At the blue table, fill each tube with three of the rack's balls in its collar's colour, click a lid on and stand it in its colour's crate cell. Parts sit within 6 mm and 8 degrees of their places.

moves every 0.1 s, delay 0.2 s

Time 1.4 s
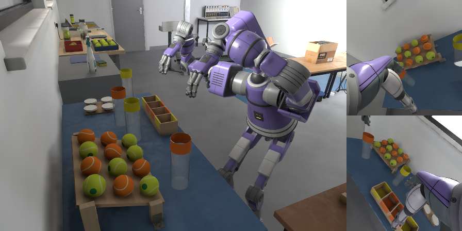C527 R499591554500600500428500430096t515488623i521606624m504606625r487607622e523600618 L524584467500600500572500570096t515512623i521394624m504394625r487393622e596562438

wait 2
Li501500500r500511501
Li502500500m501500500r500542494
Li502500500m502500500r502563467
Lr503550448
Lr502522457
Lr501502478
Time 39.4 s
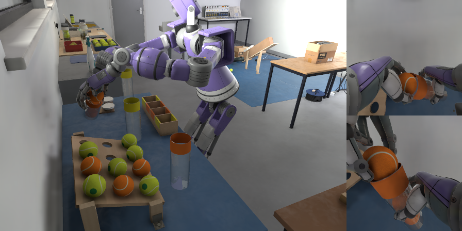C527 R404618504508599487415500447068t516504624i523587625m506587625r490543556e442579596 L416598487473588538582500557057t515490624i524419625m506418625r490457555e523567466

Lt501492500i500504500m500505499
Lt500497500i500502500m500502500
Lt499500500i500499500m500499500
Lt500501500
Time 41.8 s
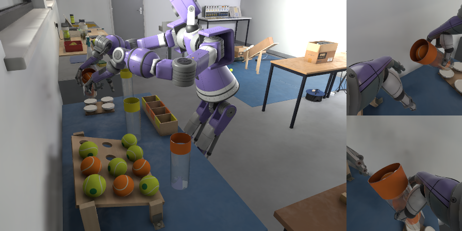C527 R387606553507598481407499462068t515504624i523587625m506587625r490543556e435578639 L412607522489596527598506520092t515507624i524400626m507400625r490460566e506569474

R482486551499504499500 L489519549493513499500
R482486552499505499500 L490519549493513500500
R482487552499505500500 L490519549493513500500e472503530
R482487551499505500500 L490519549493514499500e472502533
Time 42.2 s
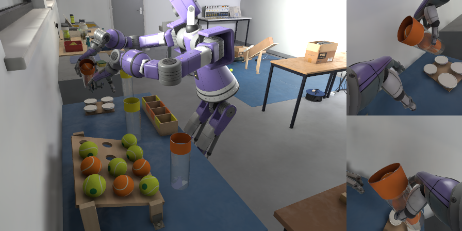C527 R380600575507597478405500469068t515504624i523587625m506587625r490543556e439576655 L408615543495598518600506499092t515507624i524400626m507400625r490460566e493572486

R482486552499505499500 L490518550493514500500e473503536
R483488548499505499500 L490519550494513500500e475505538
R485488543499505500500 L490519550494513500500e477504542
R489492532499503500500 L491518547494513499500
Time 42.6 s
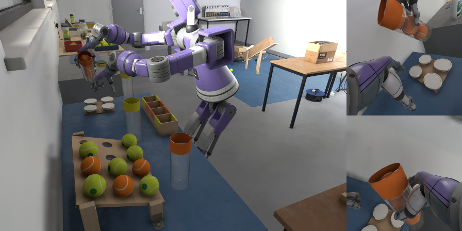C527 R372595597506597476403500476068t515504624i523587625m506587625r490543556e443573666 L404624564498600509598504478092t515507624i524400626m507400625r490460566e482574501

R493494520 L492515541494511500500
R497498509500501500500 L495512529496508500500
L497507517498505500500
L498502507499502501500
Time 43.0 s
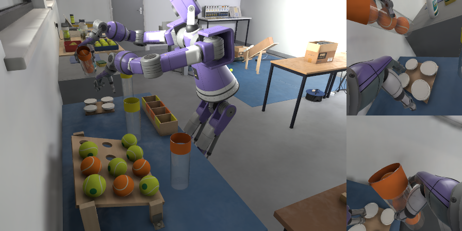C527 R369593607505597474402500479068t515504624i523587625m506587625r490543556e445571670 L400630581500600501593500463092t515507624i524400626m507400625r490460566e475575517

hold
L500500501
hold
hold
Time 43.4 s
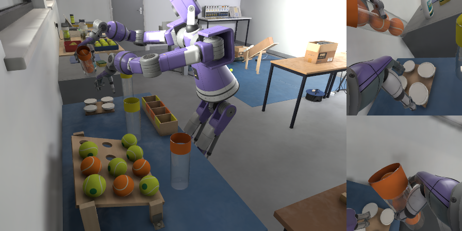C527 R369592606505597475402500479068t515504624i523587625m506587625r490543556e445571670 L400631583500600500592500461092t515507624i524400626m507400625r490460566e474576519

hold
L500504499
L500511499
L501522499
L501530499
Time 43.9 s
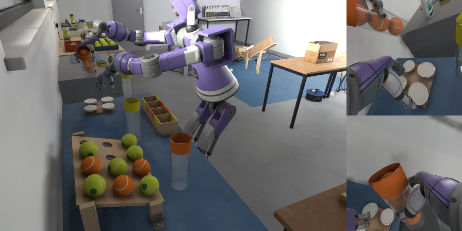C527 R369592606505597475402500479068t515504624i523587625m506587625r490543556e445571670 L400633583500600500592500461092t515507624i524400626m507400625r490460566e475577519

L500536499
L500536500
L500531500e505521508
R500499500 L500525500e504518507
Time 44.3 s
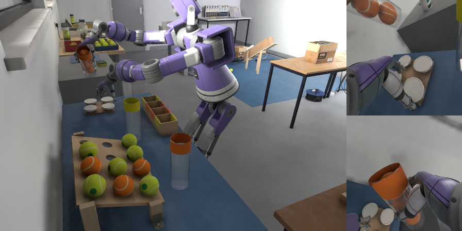C527 R369593606505597475402500479068t515504624i523587625m506587625r490543556e445571670 L400647583500600500592500461092t515507624i524400626m507400625r490460566e476585522

L501519500500500500500
L500512500
L500507500
hold
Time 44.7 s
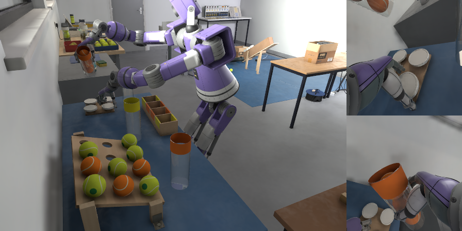C527 R369592606505597475402500479068t515504624i523587625m506587625r490543556e445571669 L400656583500600500592500461092t515507624i524400626m507400625r490460566e477591525

hold
Lt500497500i500502500m500503500
Lt500492500i500508500m500509500
Lt500489500i500511500m500513501
Lt500490500i500510500m500506501
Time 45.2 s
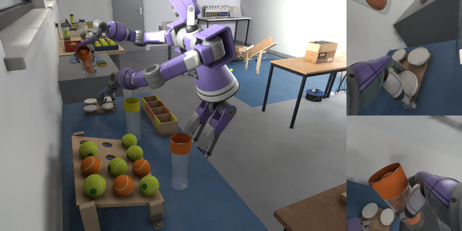C527 R369592606505597475402500479068t515504624i523587625m506587625r490543556e445571669 L400657583500600500592500461084t515503625i524403626m507404625r490460566e477591525

Rt503533496 Lt500501500i500499500m500499500
Lt501487501i499503500m500505499r500500499
Lt501474500i499510501m500513499r500500497
Lt502464497i499516500m499518498
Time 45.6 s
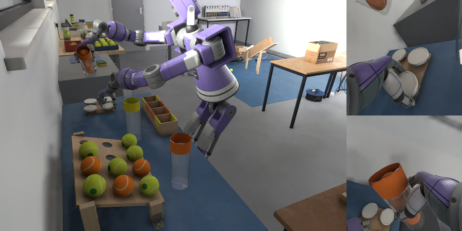C527 R369592606505597475402500479068t515504624i523587625m506587625r490543556e445571669 L400657583500600500592500461077t515500625i524408626m507408625r490460566e478591525

R501500499 L500499500i499516500r500500497
R504502497499500499500 L500494500i499516500m500519498r500500497
R510504493497500499500 L500486499
R520509486495500498500 L498475494500501501500r500500497
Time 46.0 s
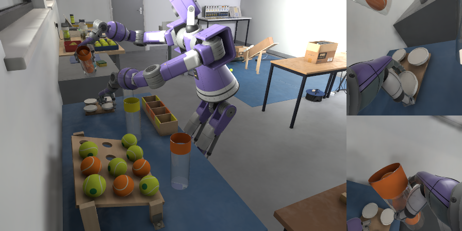C527 R369593606505596474402500479068t516504624i523587625m506587625r490543556e445572670 L400656583500600500592500461074t515497625i524409626m506408625r490460562e477590525

R528513480493500498500 L495468487499502503500
R535517475490500497500e512507515 L488468474498504508500t501466496r500499497
R538518472489500497500 L483474463497505512500
R540520471489500497500 L481478456497506513500
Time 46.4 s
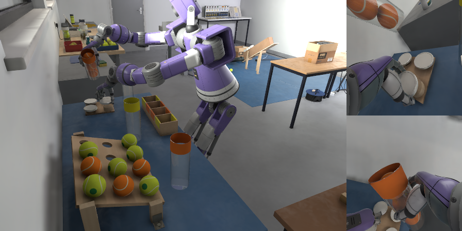C527 R380598597508593464402500480068t516504624i523587625m506587625r490543556e449575674 L397644577494600499591505458074t515497625i524409626m506408625r490459558e477585518

R540520471489500497500 L481479456497506513500i498516500r500499499e509489472
R540520471489500496500 L480479455496506513500e509488474
R541519471489500496500 L481479456496506513500e509489476
R541520470489500497500 L481480455497506514500r500499499e510491478
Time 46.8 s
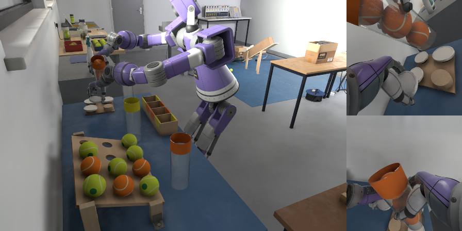C527 R397606584511586450402501480068t516504624i523587625m506587625r490543556e453579678 L388634558474597495584520450073t515497625i524409626m506408625r490458557e481581506

R540519471489500497500 L482477456497506514500
R540520470489500497500 L489477459496507515500
R540521471489500497500 L498476465496507514500
R541520470489500497500 L510474475497507506500
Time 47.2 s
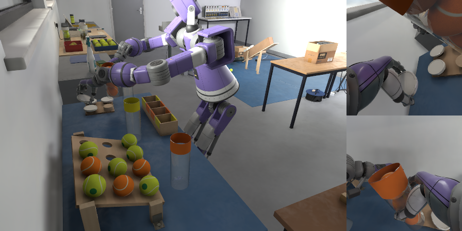C527 R415615571515576437402502480068t516504624i523587625m506587625r490543556e456586678 L381625540455589494573533441073t515497625i524409626m506408625r490457556e485577496

R539519471490500497500 L522474487499507496500
R538520473490500497500 L534475499500507489500e514469479
R536521474490500497500 L543477509500507486500e516471480
R527520480492500498500 L547478515500506486500e516475483
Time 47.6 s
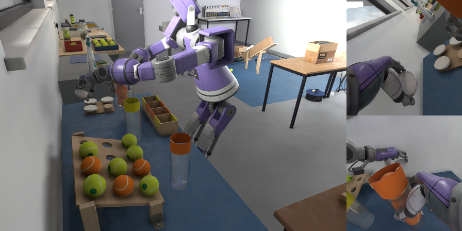C527 R432623558517565426402503480068t515504624i523587625m506587625r490543556e460601673 L389614533454589496567531433073t515497625i524409626m506408625r490457556e492567486

R518520488495500498500 L547480516500506486500e515479486
R510521494 L547480517500506486500e513480489
R504522497e508508498 L547482518500505486500e512482491
R502518498e505505499 L547481518500505486500e511482493
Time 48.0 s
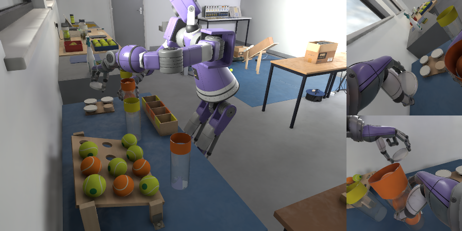C527 R440631552519558421402504480068t515504624i523587625m506587625r490543556e467611670 L409605539471596499565519427073t515497625i524409626m506408625r490457556e498558480

R501514500 L546481517499506487500e509483495
R500508501 L547482517499506486500e508485496
L546485516500505487500e507488497
Rt500532496m500486498 L535502513500504489500e505496497
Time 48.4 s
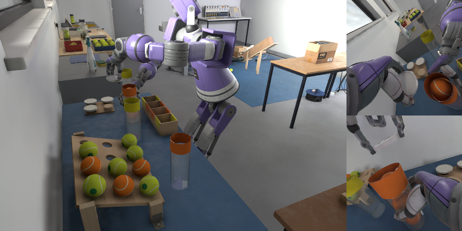C527 R441637552519558421402504479068t516504624i524587625m506587625r490543556e468612669 L429597547489599500562507422073t515497625i524409626m506408625r490457556e503550477

L523519508500503492500
L512523505
L504518502
L500508500t500466497
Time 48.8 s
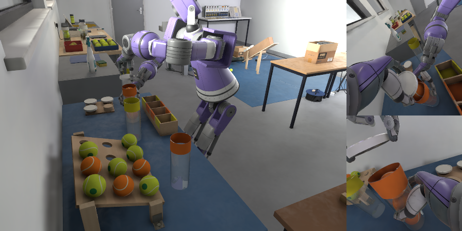C527 R441637552519558421402504479068t516504624i524587625m506587625r490543556e469612669 L441602550500600500558500419073t515497625i524409626m506408625r490457556e504551476

hold
hold
R500502500500500500500 L500500500
hold
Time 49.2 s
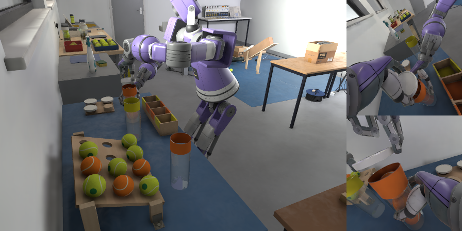C527 R441637552519558421402504479068t516504624i524587625m506587625r490543556e469612669 L441604550500600500558500419074t514497625i524409626m506408625r490457556e504552476

hold
L503502497505500504500
L506505493511500508500
L507508491514500510500
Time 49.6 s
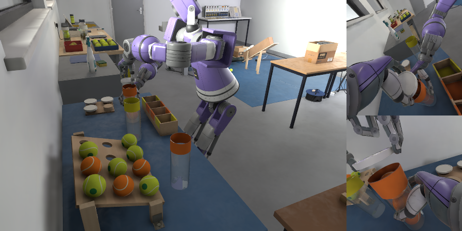C527 R441637552519557420402503479068t516504624i524587625m506587625r490543556e469612669 L441604550498600503558503419074t514497625i524409626m506408625r490457556e506554474

L506510492513500509500t503466496m500518497
L503511496508500505500
L500510499503500502500
L497507503
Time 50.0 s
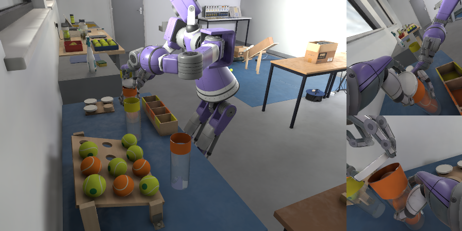C527 R441637552519558420402503479068t516504624i524587625m506587625r490543556e469612669 L443608548486597519557524421074t514497625i524409626m506408625r490457556e516563469

L496503505e493497503
L495501507499505499500
L494500508498510499500
L495501507495513497500
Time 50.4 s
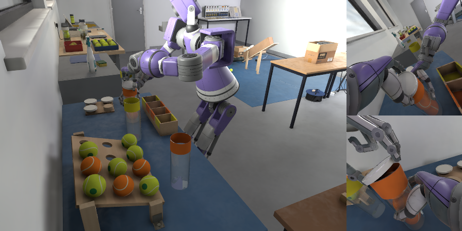C527 R441637552519558420402503479068t516504624i524587625m506587625r490543556e469613669 L442610550487597520555524420073t514497624i524409626m506408625r490457556e514563470

L497502504493515496500
L498502503492517497500
L499502503492518497500
L500502502493519497500
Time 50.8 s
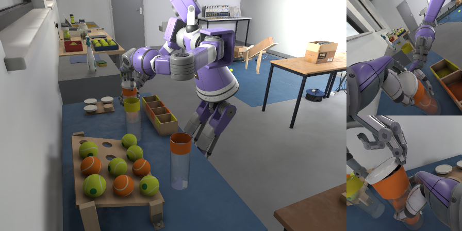C527 R441637552519558420402503480068t516504624i524587625m506587625r490543556e469612669 L441610552494599513537514408074t515498624i524410626m506409625r490457556e506563474

L500502501494519498500
L500502500494519499500e483497513
L500502500494519500500
L500502498496519500500
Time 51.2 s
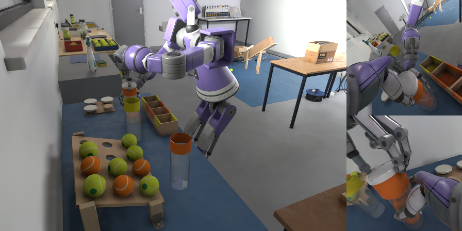C527 R441637552519558420402503480068t515504624i524587625m506587625r490543556e469613669 L441611552500600504511504401074t515498624i524410626m506409625r490457556e498563480

L500502497498517500500t500473499i499511500m500513499
L500502497499511500500t500491500i500504500m500505500
Lt500501500i500499500m500499500
Lt500501500i500499500m500499500
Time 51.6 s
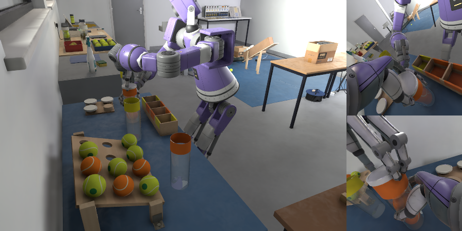C527 R441637552519558420402503479068t515504624i524587625m506587625r490543556e469613669 L441612551500600501488501401074t515498624i524409626m506408625r490457556e494564483

Lt500502500i500498500m500499500
Lt500502500i500498500m500498500
Lt500505500i500494500m500494500r500501502
Lt500506500i500493500m500493500r500501505
Li499496500r500503506
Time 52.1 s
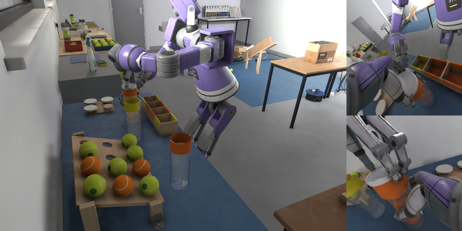C527 R441637552519558420402503479068t515504624i524587625m507587625r490543556e469613669 L441612550500600500487500401081t515502624i524406626m506406625r490457556e494564484

Li499499500m500498500r500502506
Rt502531496m500486498 Lr500501505
hold
Li500499500r500500502
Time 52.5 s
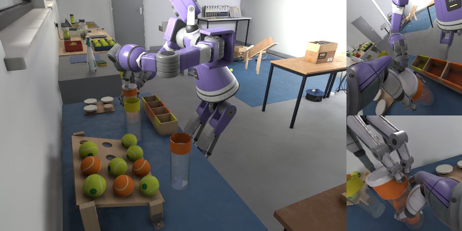C527 R441637552519558420402503479068t515504624i524587625m507587625r490543556e469613669 L441612550500600500487500401092t515507624i523400626m506400625r490460563e494564484

Lt500499500
Lr500500501
Rt502529497i498486499m499487498 L500499500
L500494500
Rt502528498m499488499 L500488498
L498485487
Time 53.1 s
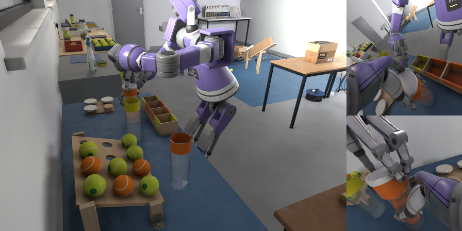C527 R441637552519558420402503479068t515504624i524587625m507587625r490543556e469613669 L441612550500600500487500401092t515506624i523399626m506400625r490460566e494564484

L496486475e507491493
Rt502530497i499485499m499487498 L496493470
Rt503534496i499484499m499486498 L497502471
Rt503536495i499482499m499484498 L498511482
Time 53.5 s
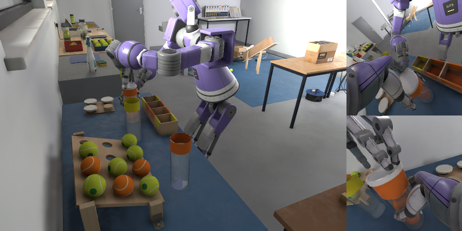C527 R441637552519558420402503479068t515504625i524587625m507587625r490543556e469613669 L440606543500600500488500401092t515506624i523399626m506400625r490460566e497561481

Rt503537495 L499517492
L499517498
L499519498i500501500
L499518498i500502500m498503502
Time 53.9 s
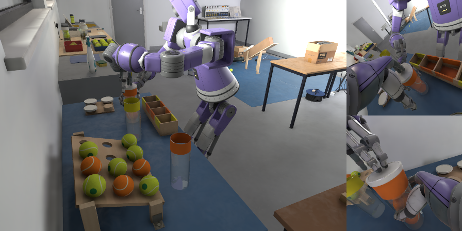C527 R441637552519558421402503479068t515504625i524586625m506587625r490543556e469613669 L440609537499600502487502401094t515506624i524398625m507397624r490460566e498564480

Lm498504503
Li500503500m497505504
Li500504500
R498500500500500500500 Li499504501m497506504
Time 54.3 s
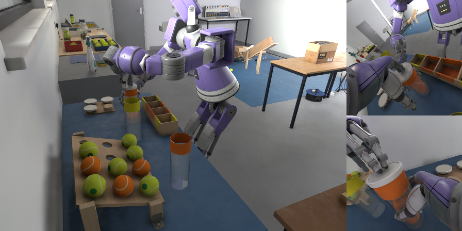C527 R441637552518558420402503479068t515504625i524586625m506587626r490543556e469613669 L440610537499600506487505401094t515506624i524398625m508397623r490460566e499565479

Lm497506504
L499515498493499499500m497507505
Li500503501m497507505
Li500503501m496508505
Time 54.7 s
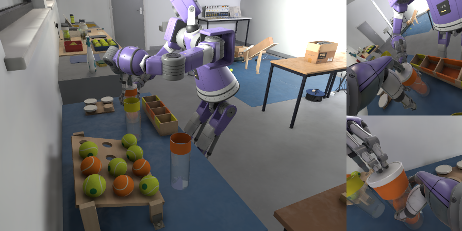C527 R441637552518558420402502479068t515504625i524587625m506587626r490543556e469613670 L440610537499600506487506401093t515506624i524399625m507397623r490460566e499565479

Rt505537494i498482498m499483497
Lm496509504
hold
Rt504535495i498482499m500484497 Lm496510504
Rt502517499i499491500m500492499 L499514499
